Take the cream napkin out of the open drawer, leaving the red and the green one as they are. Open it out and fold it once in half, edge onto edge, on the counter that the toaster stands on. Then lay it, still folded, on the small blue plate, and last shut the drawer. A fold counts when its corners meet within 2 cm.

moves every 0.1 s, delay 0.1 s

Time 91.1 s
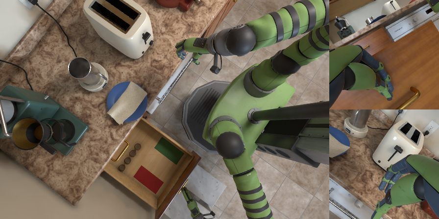C585 R525675317500600500409500542047t515510646i523572644m506571644e640604337 L534792150461574555542567440000t515465646i523455644m507455644e610695137

hold
hold
hold
L499499500
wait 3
L494499505
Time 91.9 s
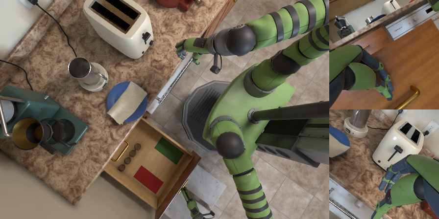C585 R525675317500600500409500542047t515510646i523572644m506571644e640604337 L534792150461574555543567439000t515465646i523455644m507455644e610695137

L488499509e493497498
L483499513
L482499514
L480499516
L476499519
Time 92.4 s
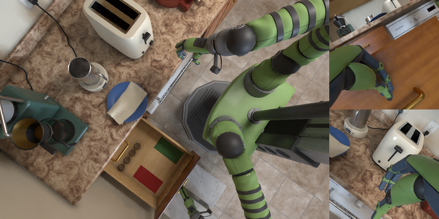C585 R525675317500600500409500542047t515510646i523572644m506571644e640604337 L529792153461574555543567439000t515466646i523455644m506457643e607694136

L467499525e485503495
L459499531e481503494
L451499536e476504493
L448499539e475507493
L447499540e473511493
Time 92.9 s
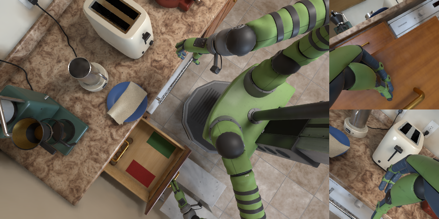C585 R525675317500600500409500542047t515510646i523572644m506571644e640604337 L514792164461574555543567439000t515466646i523455644m506457643e601696134

L446499540e469513493
L446499540e467514493
Re500500499 L446499540e465515494
L447499540m499499500e464516496
L448500540e462518497
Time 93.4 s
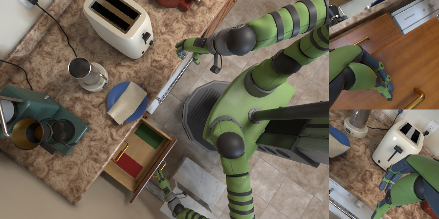C585 R525675317500600500409500542047t515510646i523572644m506571644e640603337 L491792179461574555543567439000t515466646i523455644m506457643e588701131

L447498539e462516498
L447498539m500499501e458519500
L447499539e456520502
L447499539e455519504
L447499539e453518506
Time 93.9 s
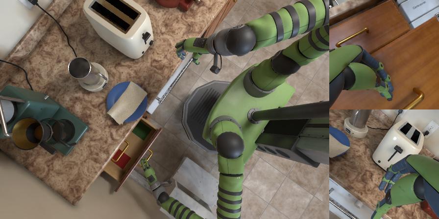C585 R525675317500600500409500542047t515510646i523572644m506571644e640604337 L469792195462574555543567439000t515466646i523455644m506458643e572708130

L448499538
L453499535
L459499531
L468499524
L477499517
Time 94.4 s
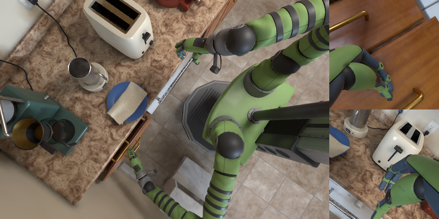C585 R525675317500600500409500542047t515510646i523572644m506571644e640604337 L449792209462574555543567439000t515466646i523455644m506457643e553716133

L484499512
L487499510
L488499510
L489499509
L492499507
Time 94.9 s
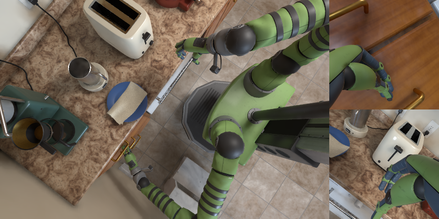C585 R525675317500600500409500542047t515510646i523572644m506571644e640604337 L442791214461574555543567440000t515467646i523455644m506459642e546718135

L493500505t500495499
hold
Lt500495499
R500500501
L496500502i500502499m500492503
R500500501 L501497497t499504500i501495500m500487504e498490499
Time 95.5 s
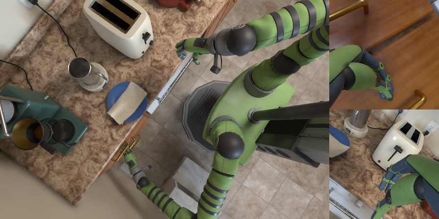C585 R525675317500600500409500542047t515510646i523572644m506571644e640604337 L441791214461573556542568440000t516466646i523455644m506464640e546720135

L508493490t499517500i503482501m500473505
L517486481t499526500i501479501m500466506
L527480474t499523500i499479500m500471504
L534476467t500513499i498487499m500480501
Re500500500 L538476464m500490499e538465490
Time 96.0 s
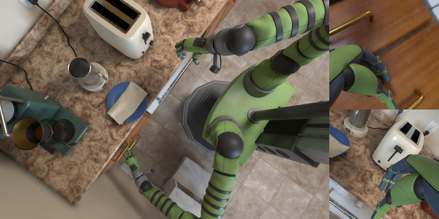C585 R525676317500600500409500542047t515510646i523572644m506571644e640604337 L447787208461574555542567440044t515490646i524431644m506431644e550714133

R501499501 L537476464m500496500
L534478467t499500500m500500501
L528482473
L522486480
L513491489
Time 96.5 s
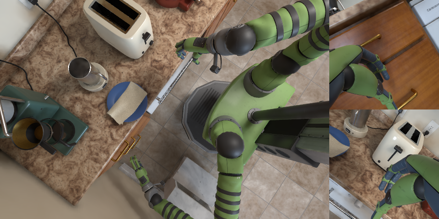C585 R525675317500600500409500542047t515510646i523572644m506571644e640604337 L461778194461574555543567439050t515492646i523426644m506426644e566701130

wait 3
R501500500
hold
hold
L501499500
hold
hold
